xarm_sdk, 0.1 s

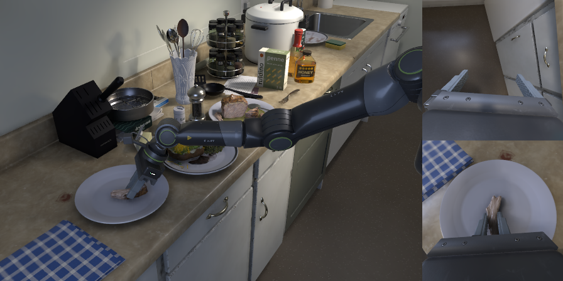R 769 -420 25, 57 4 -82, 7 -100 0, 21. L 629 238 49, 41 -13 -90, 38 -87 30, 110. Camera 713 488 730, -16 -84 -52, -98 19 -1
right.set_servo_cartesian([768.8, -420.2, 25.4, 179.8, -34.7, 4.3])
right.set_gripper_position(159)
left.set_servo_cartesian([628.8, 238.1, 48.7, 161.4, -18.1, 29.6])
left.set_gripper_position(850)

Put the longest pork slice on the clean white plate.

right.set_servo_cartesian([768.7, -420.5, 24.0, 179.8, -34.6, 4.3])
right.set_gripper_position(298)
left.set_servo_cartesian([628.9, 237.6, 48.8, 161.4, -18.1, 29.6])
